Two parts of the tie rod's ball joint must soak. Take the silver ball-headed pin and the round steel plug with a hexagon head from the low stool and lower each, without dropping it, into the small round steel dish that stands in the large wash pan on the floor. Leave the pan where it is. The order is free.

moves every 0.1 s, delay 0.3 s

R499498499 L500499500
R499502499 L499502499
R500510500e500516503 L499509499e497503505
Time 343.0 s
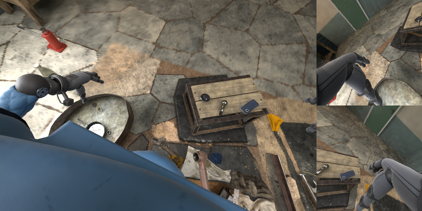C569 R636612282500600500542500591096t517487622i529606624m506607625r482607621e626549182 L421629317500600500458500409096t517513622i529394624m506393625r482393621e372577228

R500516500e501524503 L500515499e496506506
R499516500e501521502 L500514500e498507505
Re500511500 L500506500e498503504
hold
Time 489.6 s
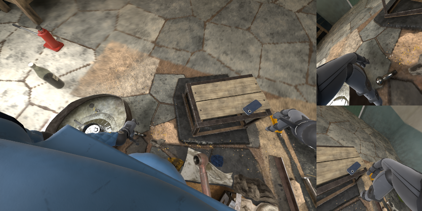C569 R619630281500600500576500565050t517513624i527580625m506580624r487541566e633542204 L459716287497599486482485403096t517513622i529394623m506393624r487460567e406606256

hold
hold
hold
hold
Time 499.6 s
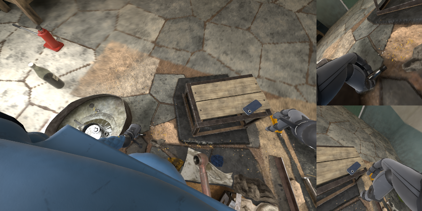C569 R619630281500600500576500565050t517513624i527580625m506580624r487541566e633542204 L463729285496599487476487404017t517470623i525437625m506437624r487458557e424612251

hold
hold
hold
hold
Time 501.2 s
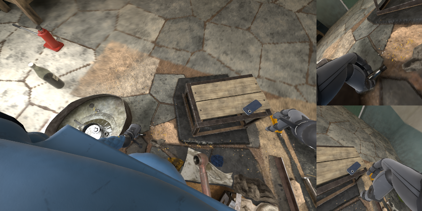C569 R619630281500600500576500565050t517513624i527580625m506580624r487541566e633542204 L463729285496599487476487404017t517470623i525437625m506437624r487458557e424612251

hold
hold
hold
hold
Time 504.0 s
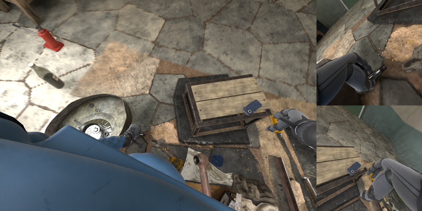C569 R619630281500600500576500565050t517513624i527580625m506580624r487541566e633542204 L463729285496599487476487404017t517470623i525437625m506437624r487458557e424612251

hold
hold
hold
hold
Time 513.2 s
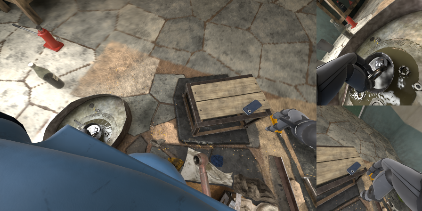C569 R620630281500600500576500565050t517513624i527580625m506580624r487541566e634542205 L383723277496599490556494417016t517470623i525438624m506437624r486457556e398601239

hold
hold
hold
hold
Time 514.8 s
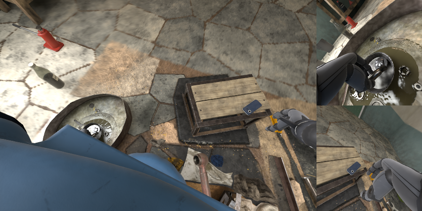C569 R620630281500600500576500565050t517513624i527580625m506580624r487541566e634542205 L383723277496599490556494417016t517470623i525438624m506437624r486457556e398601239

L500505499
L501512499499500500500
L501514500
L500511501
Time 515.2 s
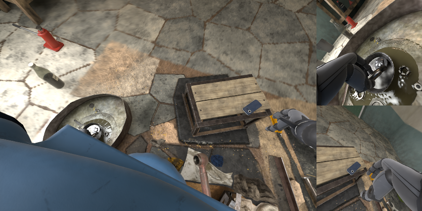C569 R620630281500600500576500565050t517513624i527580625m506580624r487541566e634542204 L383724277496599490556494417016t517470623i525438624m506437624r486457556e399601240

L500507500499499499500
L498503500499498498500
L498501500499498498500
L499501501499499498500
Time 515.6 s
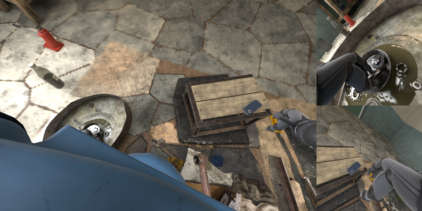C569 R620630281500600500576500565050t517513624i527580625m506580624r487541566e634542204 L383730277497599488556492418016t517470623i525438624m506437624r486457556e406606246

L499501501499499498500
L499501501499499498500
L499501500499498498500
L500501501499498498500
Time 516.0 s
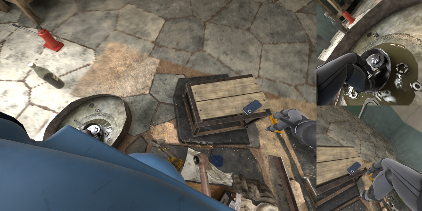C569 R620630281500600500576500565050t517513624i527580625m506580624r487541566e634542204 L383731277500599487558489419016t516470623i525438624m506437624r486457556e407607249

L500501501499499498500
L499500501498499498500t504480494i499510497
L499500500
hold
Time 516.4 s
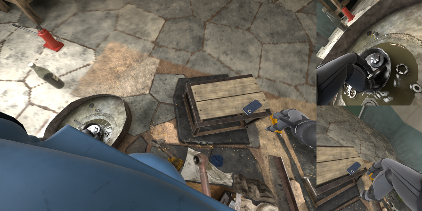C569 R620630281500600500576500565050t517513624i527580625m506580624r487541566e634542204 L383732278504599485559486421016t516470623i525438624m506437625r486457556e409607252

hold
hold
hold
hold
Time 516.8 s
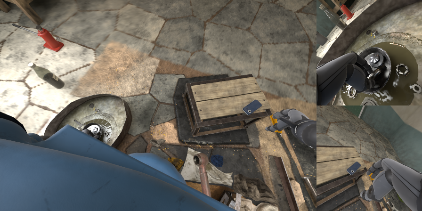C569 R620630281500600500576500565050t517513624i527580625m506580624r487541566e634542204 L383732277505599484559484421017t517470623i525438624m506437625r486457556e409607252

Lt503484495i499508497m500507497
Lt501494499i500503499m500503499
Lt500501500i500499500m500499500
Lt500501500i500499500m500499500
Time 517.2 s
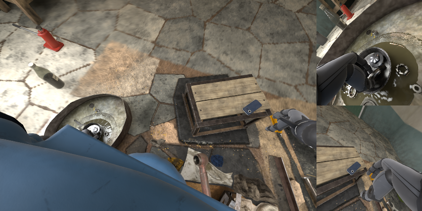C569 R620630281500600500576500565050t517513624i527580625m506580624r487541566e634542204 L383732277505599484559484421017t517470623i525438624m506437625r486457556e409607252

Lt500501500i500498500m500498500
Lt500502500i500498500m500498500
Lt500505500i501495500m500495500r500500501
Lt500506500i501494500m500495499r500501505
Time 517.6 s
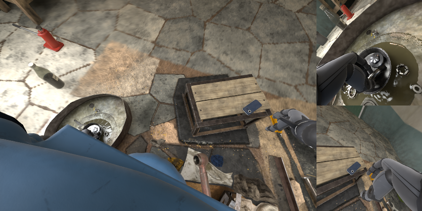C569 R620630281500600500576500565050t517513624i527580625m506580624r487541566e634542205 L383732278505599484560484421021t517473624i525436624m506434625r486457556e409607252

Lt500504500r500503507
Lt500501500r500502507
Lr500501505
Lr500500503
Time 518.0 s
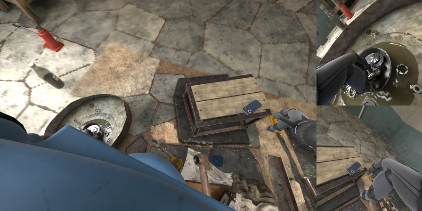C569 R620630281500600500576500565050t517513624i527580625m506580624r487541566e634542205 L383732278505599484560484421032t516478624i526430624m506429624r487459561e409607253

Lr500500502
L500496499
L500491499r500500501
L498487500501500500500
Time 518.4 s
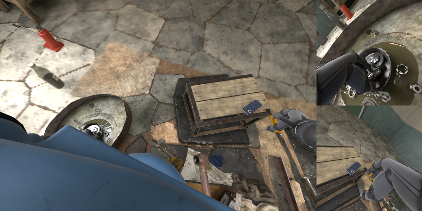C569 R620630281500600500576500565050t517513624i527580625m506580624r487541566e634542205 L383732278505599484560484421032t516477624i526429624m506429624r487460566e409607253

L498483501
L500479500
L500477499
L500475499
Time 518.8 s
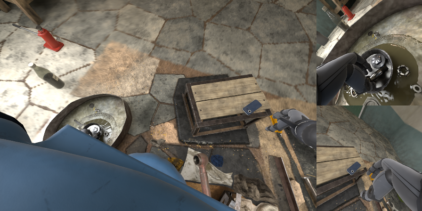C569 R620630281500600500576500565050t517513624i527580625m506580624r487541566e634542205 L383727278505599484560485421032t516477624i526429624m506429624r487460567e400603244

L501468499
L503460498t500501500i500499500
L506455500
L509453503t500503500i500497500m500497500
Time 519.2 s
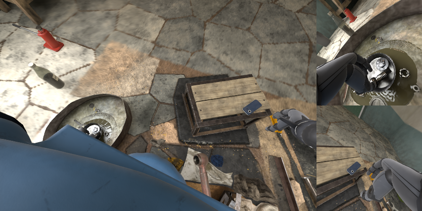C569 R620630281500600500576500565050t517513624i527580625m506580624r487541566e634542205 L383715277504599484560485421032t516477624i526429624m506429624r487460567e387593238

L511454507
L513455510500500499500t500503500i500497500m500497500e477470511
L513454515t500504500i500497500m500497500e478469517
L513454518e482472519
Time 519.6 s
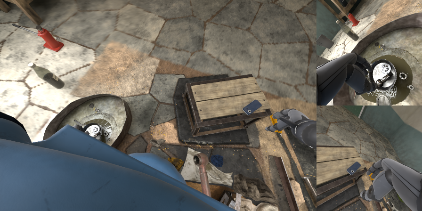C569 R620630281500600500576500565050t517513624i527580625m506580624r487541566e634542205 L387695278505599484560485421036t516480624i526426625m506427624r487460567e374577236

R500499499 L513457517t500504500i500496500m500496500e485474518
L512463514i500498500
L509472511t500503500i500497500m500497500
L505481508m500498500
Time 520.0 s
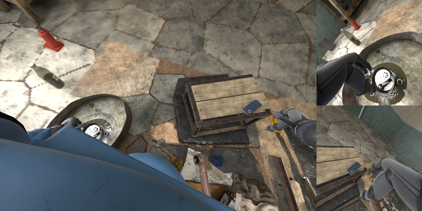C569 R620630281500600500576500565050t517513624i527580625m506580624r487541566e634542205 L393676285505599484559484421043t516483624i526423625m506423624r487460567e365564243

L501490504
L500497501
hold
hold
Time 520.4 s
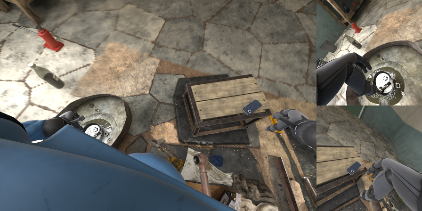C569 R620630281500600500576500565050t517513624i527580625m506580624r487541566e634542205 L396667288505599484560484421049t516486624i527421625m506420624r487460567e363559246

hold
hold
hold
hold
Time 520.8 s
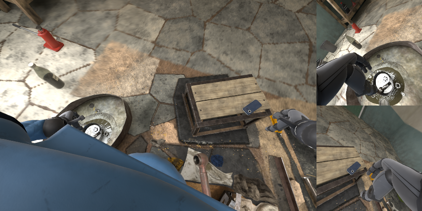C569 R620630281500600500576500565050t517513624i527580625m506580624r487541566e634542205 L396667288505599484560484421049t516486624i527420625m506420624r487460567e363559246

hold
hold
hold
hold
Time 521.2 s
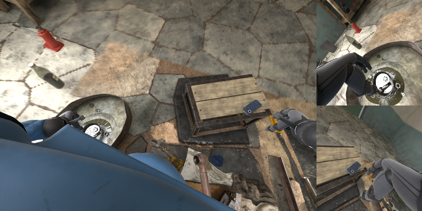C569 R620630281500600500576500565050t517513624i527580625m506580624r487541566e634542205 L396667288505599484560484421049t516486624i527420625m506420624r487460567e363559246

hold
hold
hold
hold
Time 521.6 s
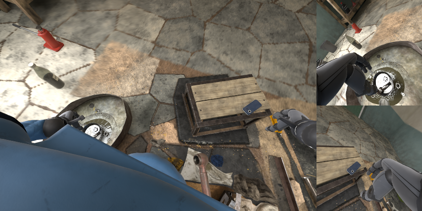C569 R620630281500600500576500565050t517513624i527580625m506580624r487541566e634542205 L396667288505599484560484421049t516486624i527420625m506420624r487460567e363559246

hold
hold
hold
hold
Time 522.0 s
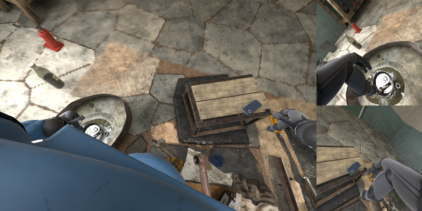C569 R620630281500600500576500565050t517513624i527580625m506580624r487541566e634542205 L396667288505599484560484421049t516486624i527420625m506420624r487460567e363559246

hold
hold
hold
hold
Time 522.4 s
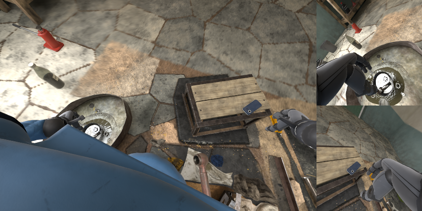C569 R620630281500600500576500565050t517513624i527580625m506580624r487541566e634542205 L396667288505599484560484421049t516486624i527420625m506420624r487460567e363559246

done
